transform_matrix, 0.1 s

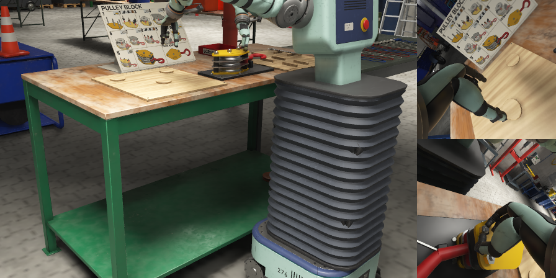R 417 26 941, 0 0 -100, -73 68 0, 7, tips 15 24 90, 15 52 92, 6 37 62. L 453 391 1003, -1 0 -100, -100 0 1, 48, tips 13 2 105, 12 -81 106, 5 -37 62. Base. Camera -872 1376 1248, 70 -62 -35, -66 -75 1
right matrix: -0.681 -0.732 0.000 0.417 -0.732 0.681 0.002 0.026 -0.002 0.001 -1.000 0.941; gripper: 0.007; thumb: 0.015 0.024 0.090; index: 0.015 0.052 0.092; middle: 0.006 0.037 0.062
left matrix: -0.004 -1.000 -0.005 0.453 -1.000 0.004 -0.001 0.391 0.001 0.005 -1.000 1.003; gripper: 0.048; thumb: 0.013 0.002 0.105; index: 0.012 -0.081 0.106; middle: 0.005 -0.037 0.062
base: 0.000 0.000 0.000

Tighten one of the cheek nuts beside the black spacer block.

right matrix: -0.681 -0.732 0.001 0.418 -0.732 0.681 0.002 0.026 -0.002 0.001 -1.000 0.941; gripper: 0.006; thumb: 0.015 0.027 0.090; index: 0.015 0.054 0.092
